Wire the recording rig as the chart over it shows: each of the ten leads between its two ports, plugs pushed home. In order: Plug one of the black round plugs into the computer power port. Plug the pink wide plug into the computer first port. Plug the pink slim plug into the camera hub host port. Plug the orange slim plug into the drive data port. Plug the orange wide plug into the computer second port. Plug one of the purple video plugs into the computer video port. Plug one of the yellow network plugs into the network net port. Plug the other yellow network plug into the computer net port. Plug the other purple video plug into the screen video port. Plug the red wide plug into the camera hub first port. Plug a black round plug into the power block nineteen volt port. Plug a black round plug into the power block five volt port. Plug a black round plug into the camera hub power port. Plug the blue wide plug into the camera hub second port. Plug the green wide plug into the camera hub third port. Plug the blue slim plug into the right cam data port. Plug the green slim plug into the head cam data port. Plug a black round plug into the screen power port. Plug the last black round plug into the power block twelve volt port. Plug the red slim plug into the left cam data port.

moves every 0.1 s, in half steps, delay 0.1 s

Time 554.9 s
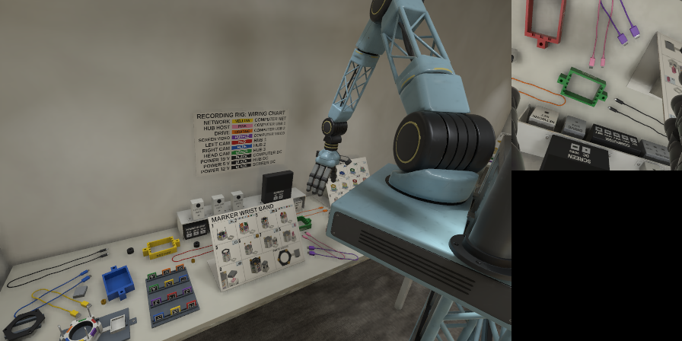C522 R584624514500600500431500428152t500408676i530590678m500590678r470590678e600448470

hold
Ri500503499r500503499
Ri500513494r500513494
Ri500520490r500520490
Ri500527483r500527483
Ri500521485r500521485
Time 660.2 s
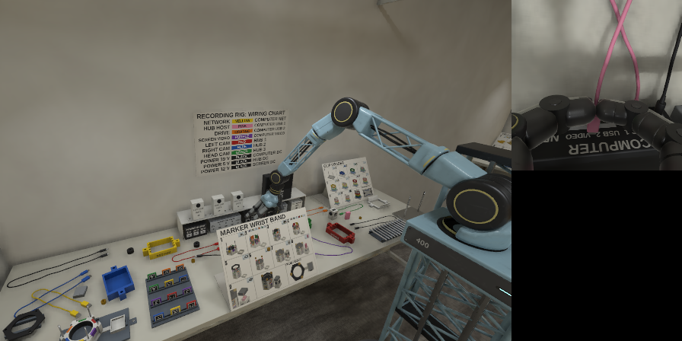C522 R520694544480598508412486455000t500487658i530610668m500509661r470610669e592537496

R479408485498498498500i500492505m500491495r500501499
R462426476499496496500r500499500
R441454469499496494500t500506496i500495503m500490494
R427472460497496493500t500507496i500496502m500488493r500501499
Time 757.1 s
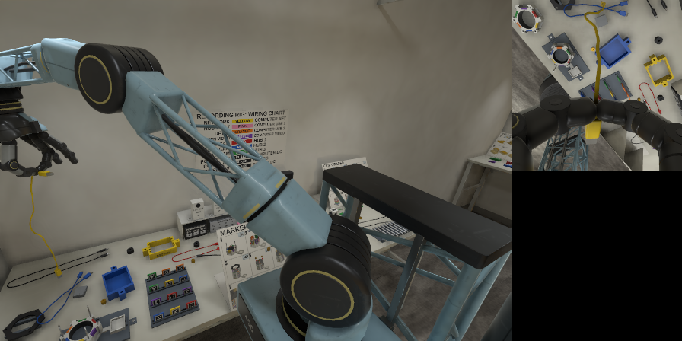C522 R335579418512599499510500599000t500488658i530607670m500508661r470606670e433506372

hold
hold
hold
hold
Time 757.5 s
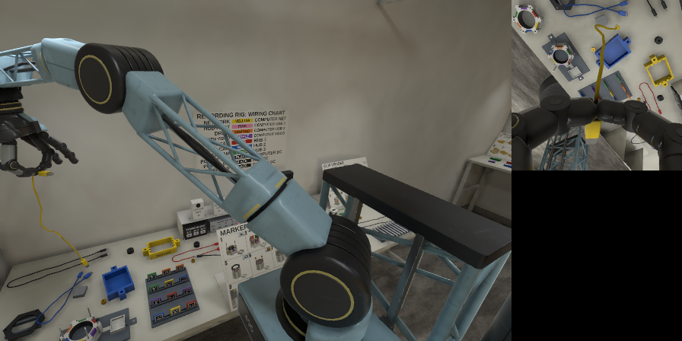C522 R335579418512599499510500599000t500488658i530607670m500508661r470606670e433506372

hold
hold
hold
hold
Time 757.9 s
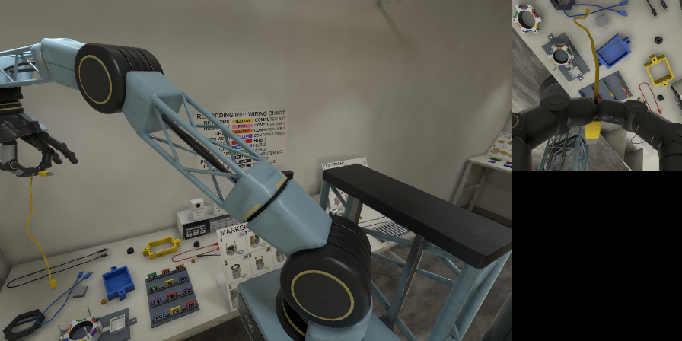C522 R335579418512599499510500599000t500488658i530607670m500508661r470606670e433506372

R512478484505500505500
R523456468512500511500
R533442458516500514500
R533442458518500512500i500501500r500502499
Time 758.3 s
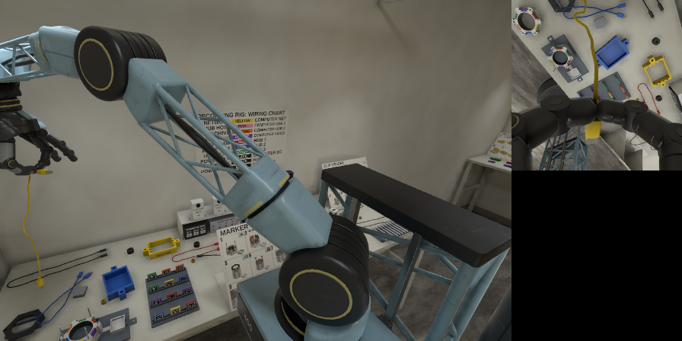C522 R337575415509600503510496599000t500488658i530607670m500508661r470606670e438497368

R533444462518498512500i500503499r500503498
R535440458519498514500i500503498r500504498
R543430452521498515500i500503498r500504498
R543426450521498515500i500503497r500504498
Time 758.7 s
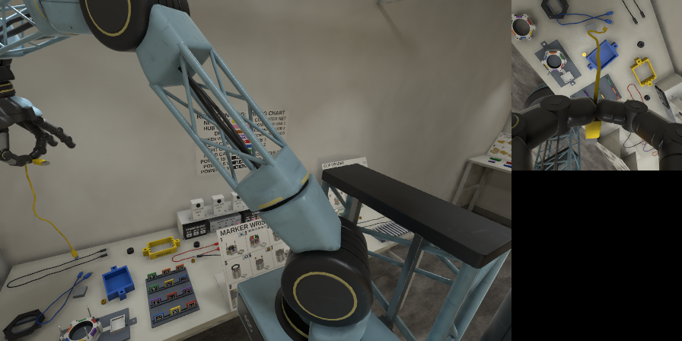C522 R344562407498599516510484598000t500488658i530609669m500508661r470609668e453478355

R536436457519498514500i500503498r500503498
R521464476
R508488493504498501500
Ri500498501r500498501
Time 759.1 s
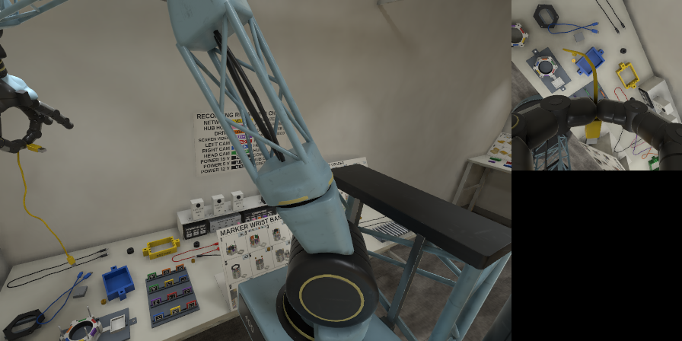C522 R352550399489595528511473596000t500488658i530613666m500508661r470613666e468466344

Ri500496502r500496503
Ri500496503r500495503
Ri500497502
R498500498i500497502r500497502
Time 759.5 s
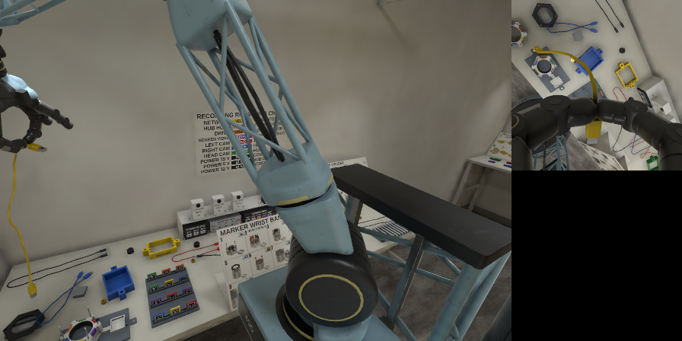C522 R352550399489595529510472596000t500488658i530610668m500508661r470611668e468466344

hold
hold
hold
Rr500499500
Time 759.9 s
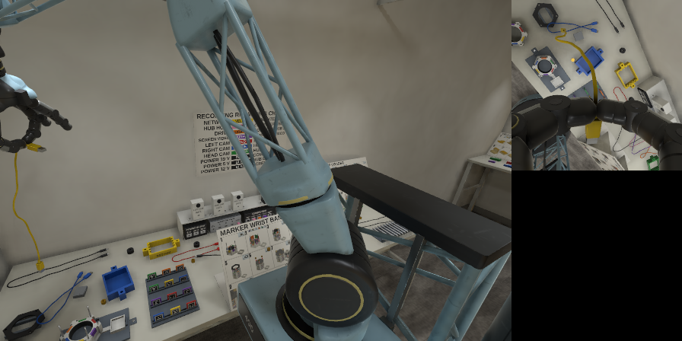C522 R352550398489595529510472596000t500488658i530607670m500508661r470607670e468466344

hold
hold
B498500500
B495500500
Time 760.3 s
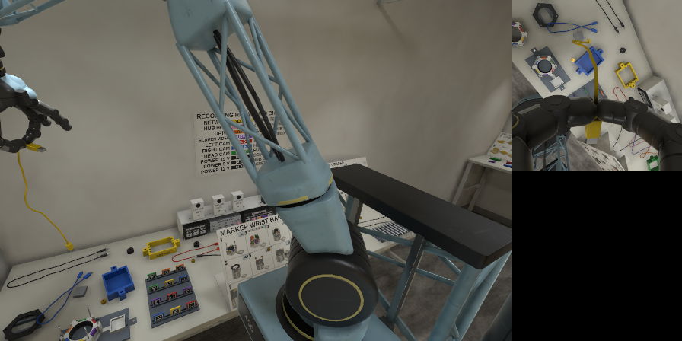C522 R352550398489595529510472596000t500488658i530607670m500508661r470606670e468466344

R502498500 B490500500
B485500500
B480500500
B476500500
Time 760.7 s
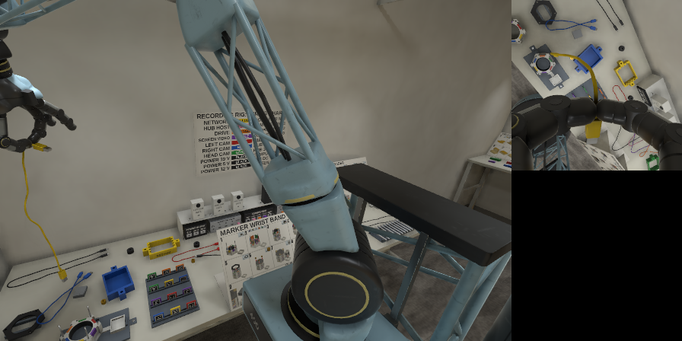C522 R355550400489595529510472596000t500488658i530607670m500508661r470606670e472466346

B472500500
B467500500
B463500500
B459500499
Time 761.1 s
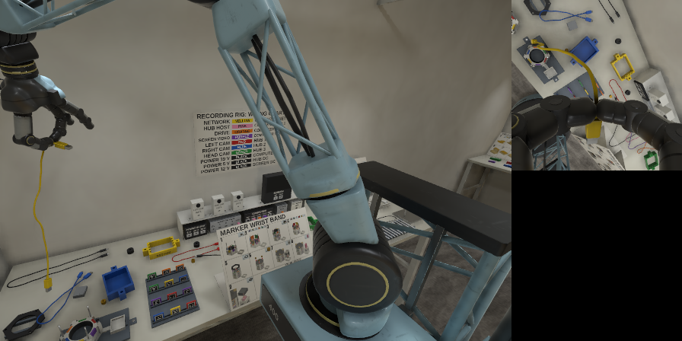C522 R366550406489595529510472596000t500488658i530607670m500508661r470606670e482466351

B455500499
B451500500
B447500500
B444500500
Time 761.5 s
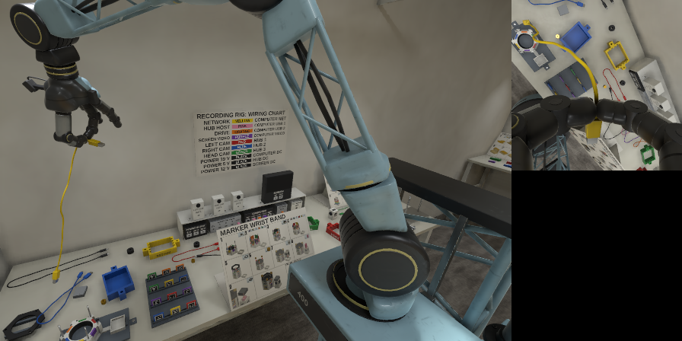C522 R383550415489595529510472596000t500488658i530607670m500508661r470606670e499466360

B441500500
B438500500
B435500499
B433500499
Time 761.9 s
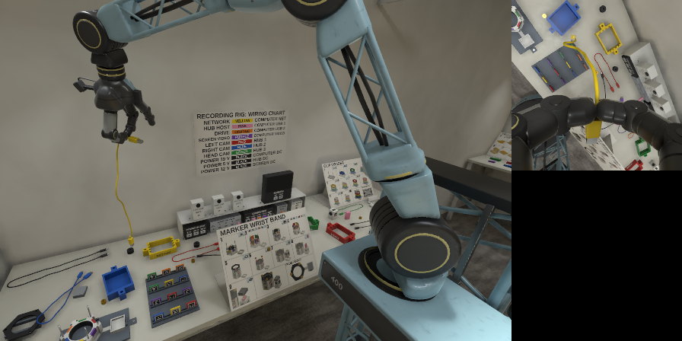C522 R402550424489595529510472596000t500488658i530607670m500508661r470606670e522466371

B431500500
B429500500
B427500500
B426500499
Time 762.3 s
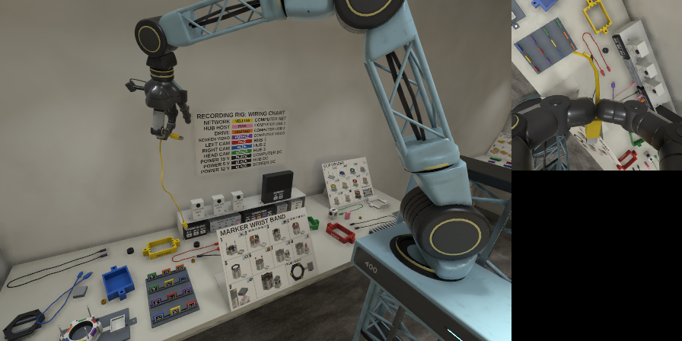C522 R432550440489595529511472596000t500488658i530607670m500508661r470606670e548466385

B425500499
B424500500
B424500500
B424500500
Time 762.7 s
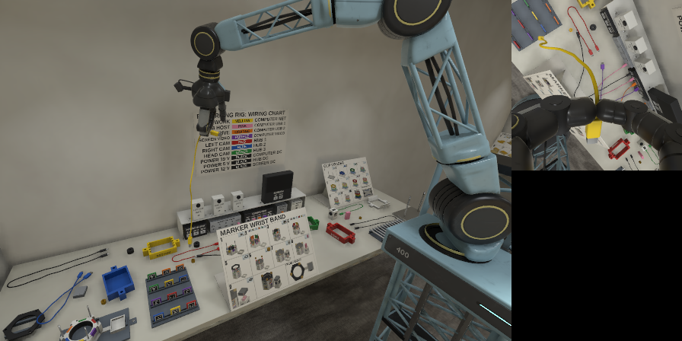C522 R460550455489595529511472595000t500488658i530607670m500508661r470606670e577466399

B424500499
B424500500
B424500500
B425500500
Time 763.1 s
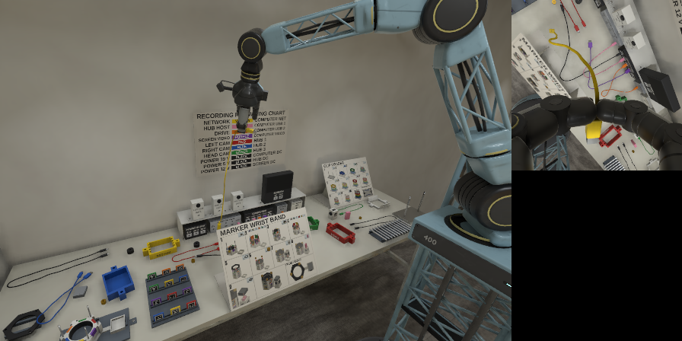C522 R490550470489595529511472595000t500488658i530607670m500509661r470606670e606466414

B427500499
B429500499
B431500500
B432500500
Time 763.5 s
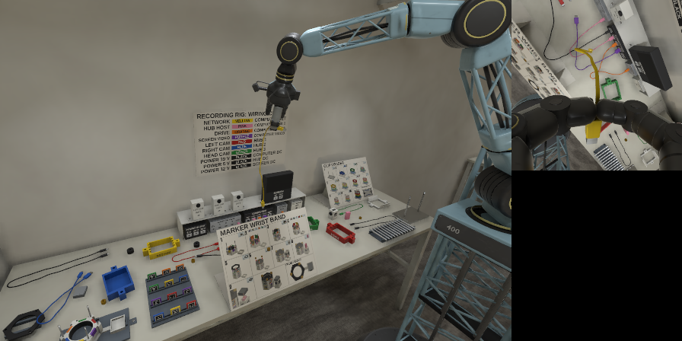C522 R518550484489595529511472595000t500488658i530607670m500509661r470606670e634466429

B434500500
B437500499
B441500499
B444500500
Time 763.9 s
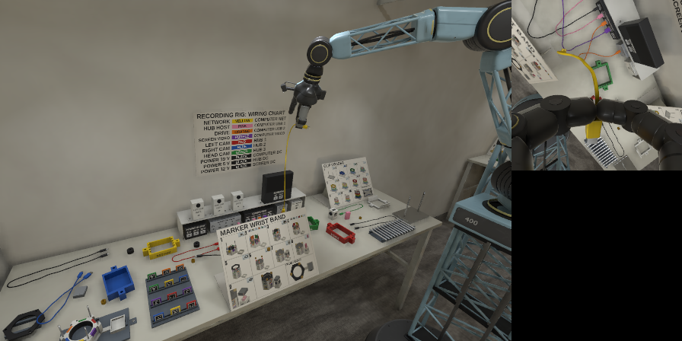C522 R543549497489595529511472595000t500488658i530607670m500509661r470606670e660466441

B447500500
B450500500
B454500500
B458500500
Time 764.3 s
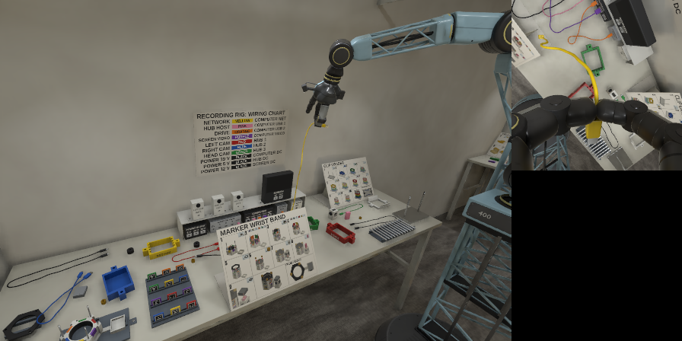C522 R562550506489595529511472595000t500488658i530607670m500508661r470606670e680466452

B462500500
B466500500
B470500499
B474500499
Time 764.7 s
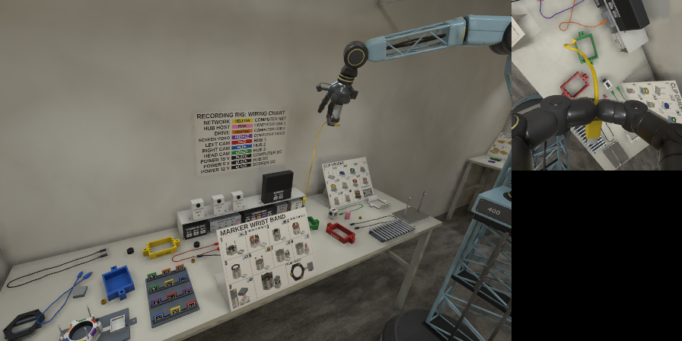C522 R579549515489595529511472595000t500488658i530607670m500508661r470606670e695466459

B479500500
B484500500
B489500500
B493500500
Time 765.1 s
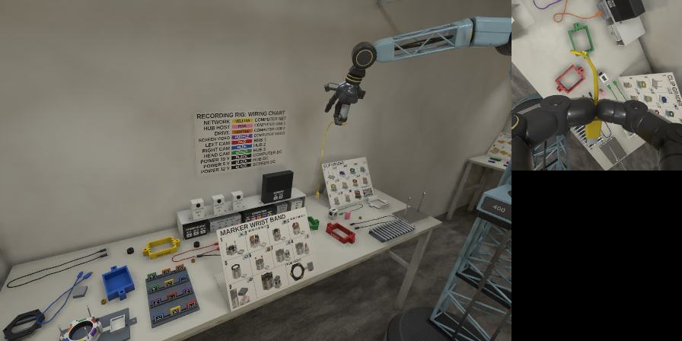C522 R588549520489595529511472595000t500488658i530607670m500508661r470606670e703466464

hold
hold
hold
hold
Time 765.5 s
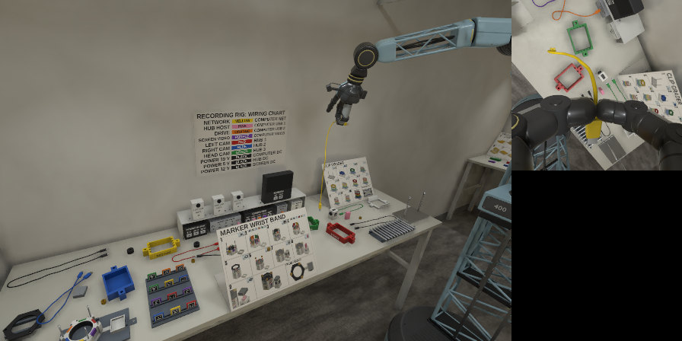C522 R589550520489595529511472595000t500488658i530607670m500508661r470606670e705466465

R509530486
R516560471
R518574463
R518570465r500501500
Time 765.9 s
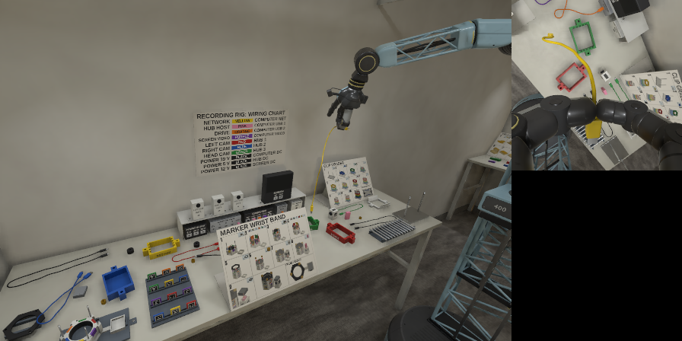C522 R591556517489595529511472595000t500488658i530607670m500508661r470606670e706465463

R517568467i500501499r500502499
R515566468i500502499r500503498
R513562466i500504498r500503498
R513560468i500504498r500504498
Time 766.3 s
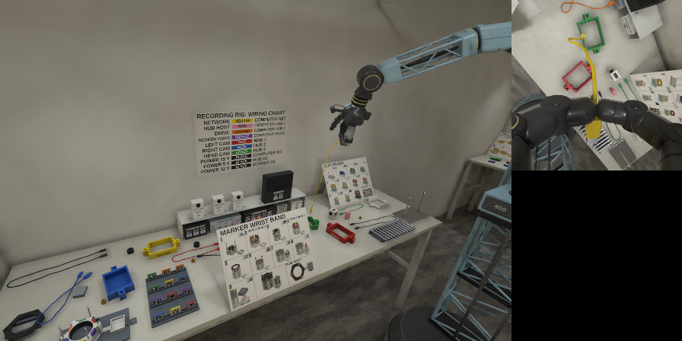C522 R594571510489595529511472595000t500488658i530608669m500508661r470608669e706465460

R516560473
R515562477i500499501r500499501
R512562482e487508501
R511562486
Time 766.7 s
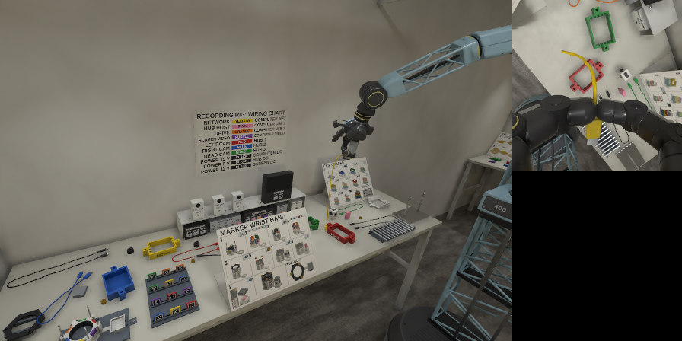C522 R597584504489595529511472595000t500488658i530612667m500508661r470612667e704465458

R514566491r500498501
R522568494500498500500r500498501
R536570493500496500500i500500499r500498501
R548568494500490498500r500498501
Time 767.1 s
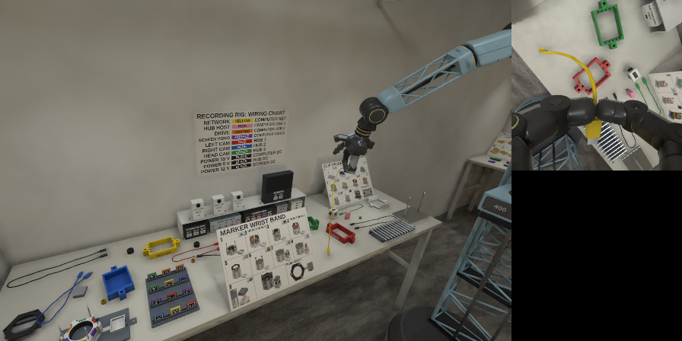C522 R600599502489595529511472595000t500488658i530610668m500508661r470609669e700468458

R558564496501478496500i500499500r500499500
R559560500503466495500t500504498m500494496r500501499
R552554507504456491500i500498501m500493496r500501499
R542544513505446487500m500492495
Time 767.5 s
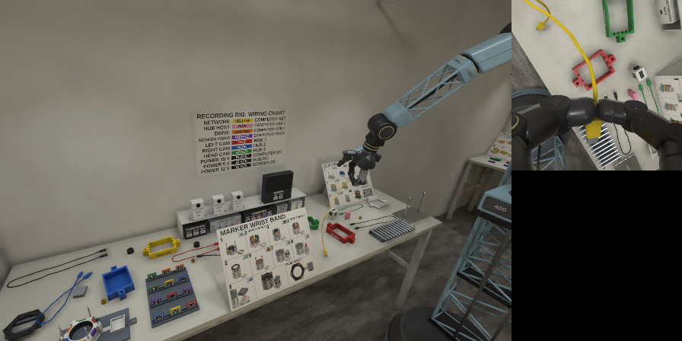C522 R610611501488595528499471596000t500488658i530609668m500508661r470607670e701467458

R528534520505442485500t500505497m500491495e503502544
R518524522506444483500i500499501m500491494r500499501
R510516521508444483500t500506497i500499501m500490494
R504514517510442484500i500498502m500489493r500498502
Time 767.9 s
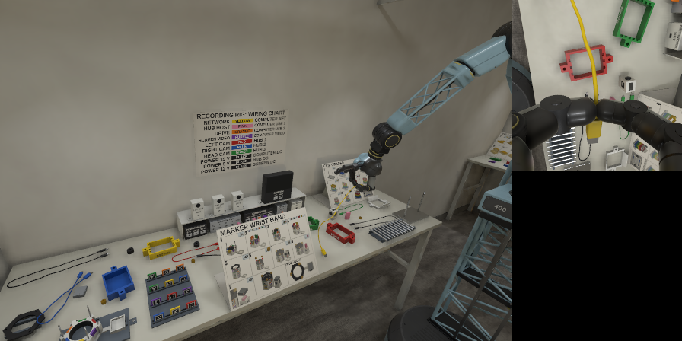C522 R618621505486595527454470583000t500488658i530608669m500508661r470608669e701468466

R501514516510442484500t500507496i500497502r500497502
R496514518510442484500i500496502m500488493r500496502
R492514517512442484500t500508496m500487492r500496502
R492512517511442486500t500508495i500496502m500486491r500496502
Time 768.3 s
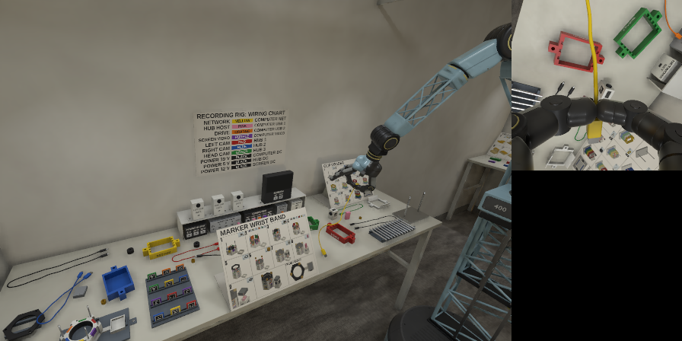C522 R618624509486595528420473553000t500488658i530604672m500508661r470604672e700470471

R490512518513440488500t500509495i500496502r500496502e498510528
R487514522513438488500i500496502m500485490r500496502
R483522523511436488500t500509494i500496502m500484490r500496502
R480528526511436488500i500496502r500496502
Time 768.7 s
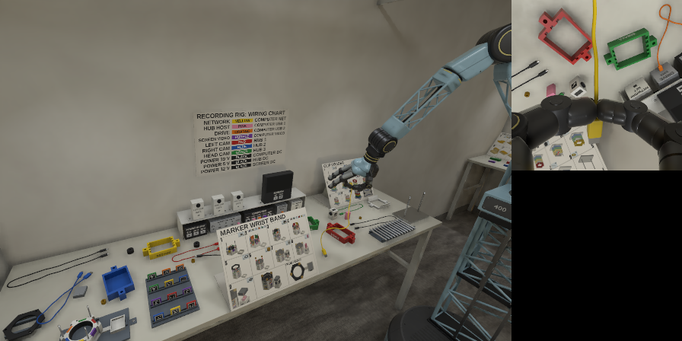C522 R616627513482594530403479509000t500488658i530600674m500508661r470600674e699472477

R476536536508442491500
R472548545506450493500i500497501r500497501
R467560556505464495500
R462570561504478499500
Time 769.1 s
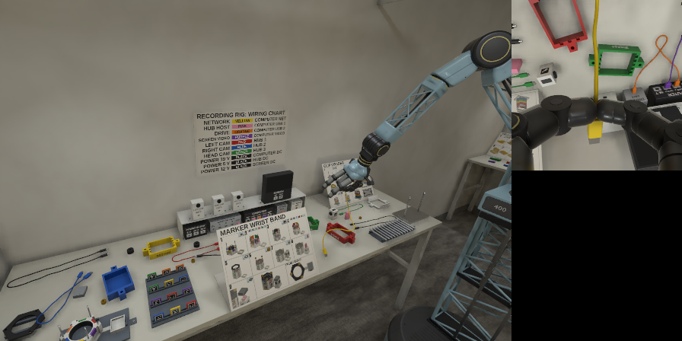C522 R611635520478594527407488465000t500488658i530596676m500508661r470596676e695478488

R461574565502488500500
R463576568e456572560
R459576569e457578558
R455578566e460582555
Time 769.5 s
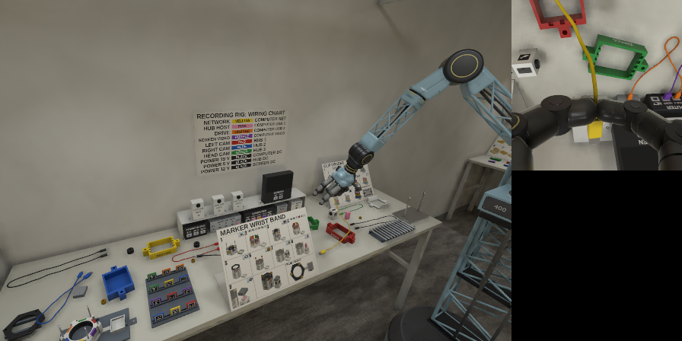C522 R603651534476594526411490455000t500488658i530595676m500508661r470594676e686492500

R456578562496500501500e472588566
R456576564492498500500
R455574566488494499500e494602587
R452576561484492501500e499608584
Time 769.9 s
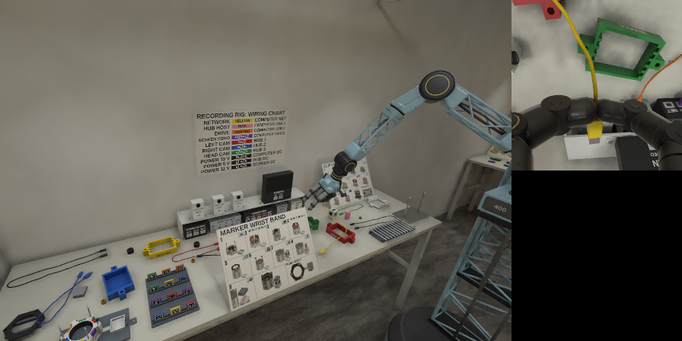C522 R594665546477594523412490454000t500488658i530595676m500508661r470594676e680512516

R453576555482492500500e499614573
R459578550482492500500e495618560
R469574540484494501500e494610546
R479568530490496500500e500596537
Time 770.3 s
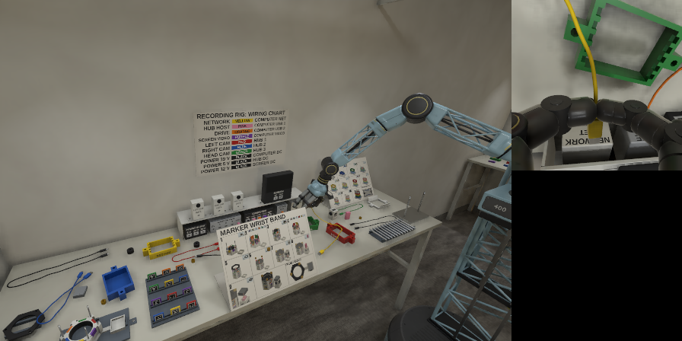C522 R584682558478597510414486451000t500488658i530595676m500508661r470595676e679536532

R487556522496498501500t500508495m500486491e501574525
R491544514498498502500i500499501m500487492r500499501e498550510
R495524505t500507496m500489493e494526501
Rt500506497m500490494e498506500
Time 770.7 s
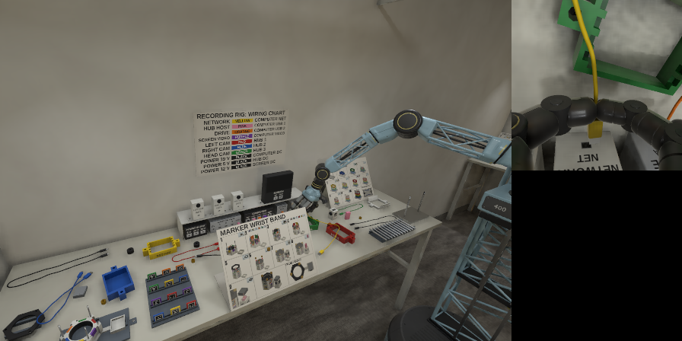C522 R580696565479598503416483449000t500488658i530595676m500508661r470595676e678553537

Rt500504497m500492495
hold
hold
Ri500501500r500501499
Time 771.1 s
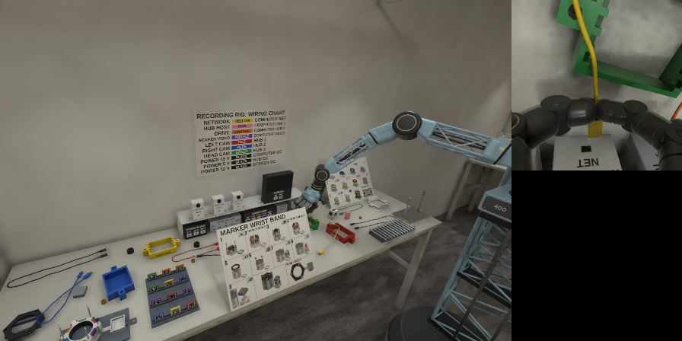C522 R580698565478598502416483449000t500488658i530594677m500508661r470594677e678554537

R500500500
R500502500
R500502500
hold
hold
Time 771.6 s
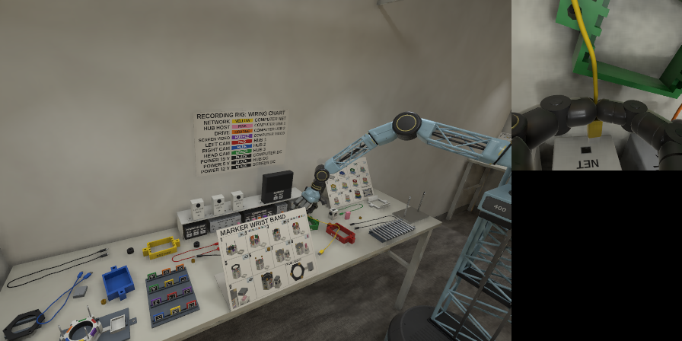C522 R580698565478598502416483449000t500488658i530595677m500508661r470594676e678555537

R498504508498502502500
R497508514495502503500
R496510518495502505500
R496508518495504505500t500506497m500491494
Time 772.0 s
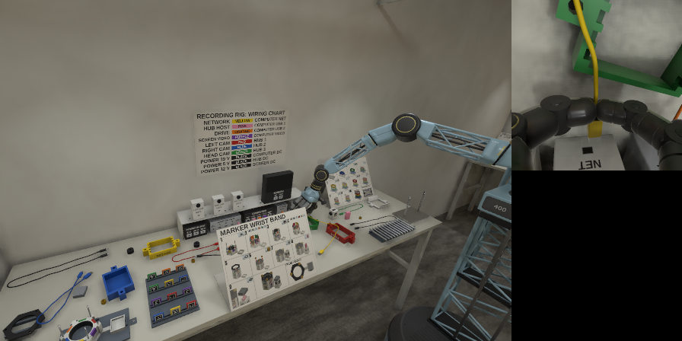C522 R579699567477597500416480450000t500488658i530596676m500508661r470595676e679557539

R496508518495504503500t500507496i500499500m500489493
R497508516495502503500t500508496m500488493
R497506512
Rt500508495m500486491
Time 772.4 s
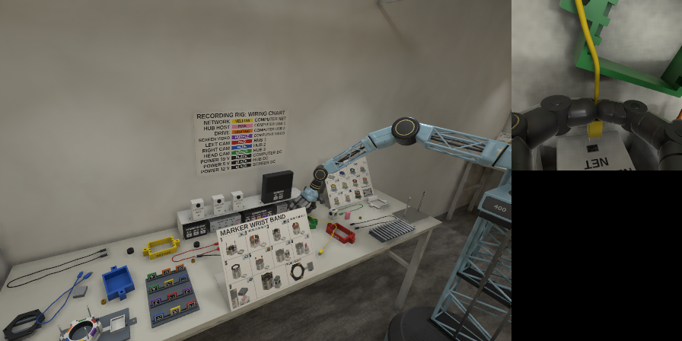C522 R578700570474597497415476452000t500488658i530597676m500508661r470595676e682562542

Rt500507496i500497501m500488493
hold
Rt500508495i500498501m500486491
R497502503t500509494m500485490
R494502507t500508495m500486491
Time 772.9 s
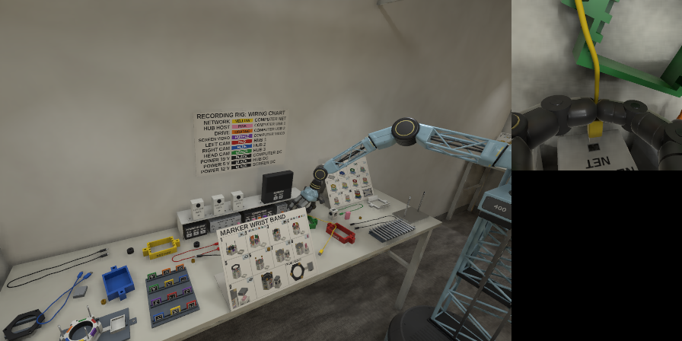C522 R578700570474596497415475453000t500488658i530596675m500508661r470595676e682563542

R494502509t500507496m500488493
R496500509t500508495m500486491
R499500504t500509494m500485490
Rm500484490
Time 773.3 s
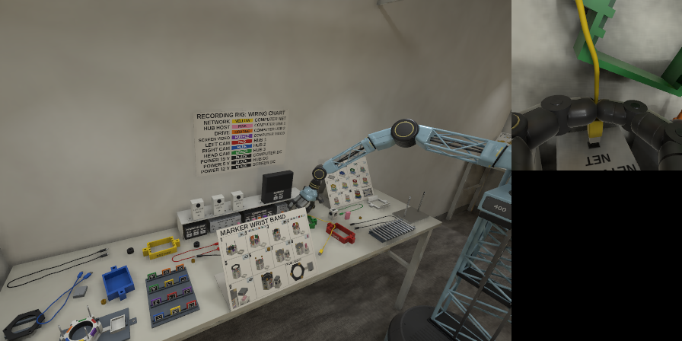C522 R577701572474596497415475453000t500488658i530597675m500508661r470595676e682564543

hold
R500500502
R497500503t500509495m500485491
Rt500510494m500484490
Rt500507496i500497501m500488493r500499501
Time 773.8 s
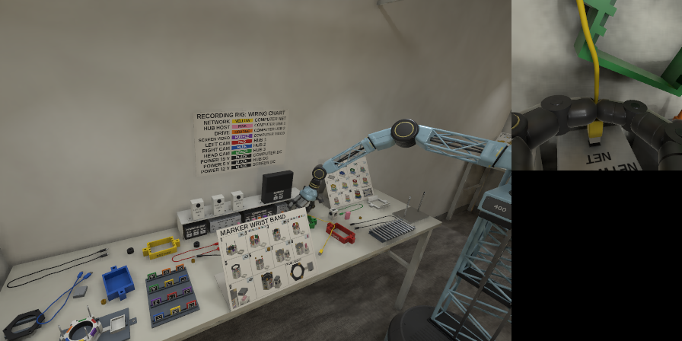C522 R577701572474596497415476453000t500488658i530597675m500508661r470595676e682565542

Rt500508495m500487492
Rt500509495m500485491
Rt500508495m500487492
Rt500507496m500488493
R500502502t500508495m500487492r500501500
R499502504t500507496m500488493
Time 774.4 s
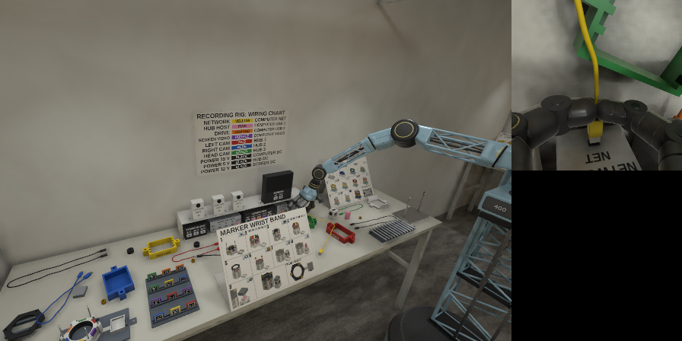C522 R577700572474596497415475453000t500488658i530596675m500508661r470594677e682565542

R499500504m500487492
Rt500508495m500486491
R498502502m500487492
R498502502t500507496m500488493
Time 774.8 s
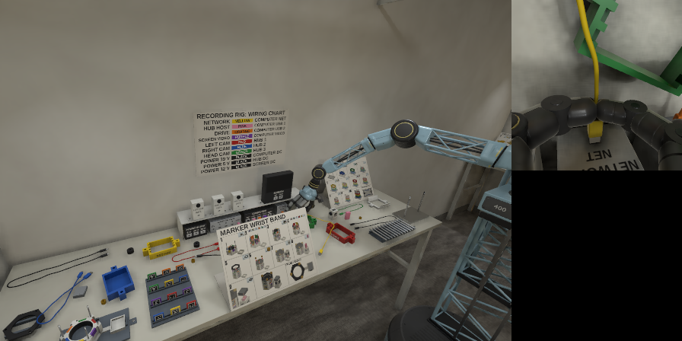C522 R577700573474596497415476453000t500488658i530597675m500508661r470595677e682565542

Rm500487492r500500499
R500500502t500508495m500486491
Rt500509494m500485490
R500502502t500510494m500484490
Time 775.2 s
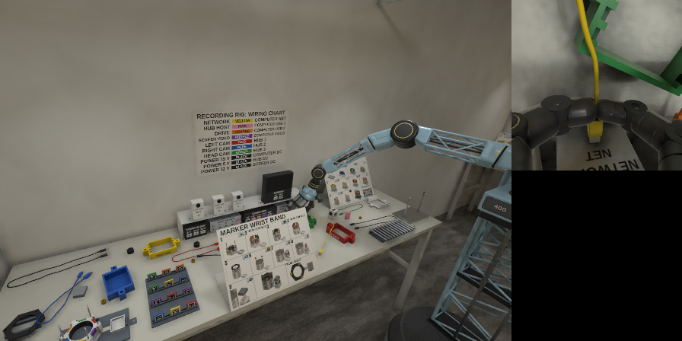C522 R576700574474596497415475453000t500488658i530596675m500508661r470594676e682566542

Rt500507496m500488493r500499501
Rt500508495m500487492
Rt500509494m500484490
Rt500510494r500500499
R498500502r500501500
hold
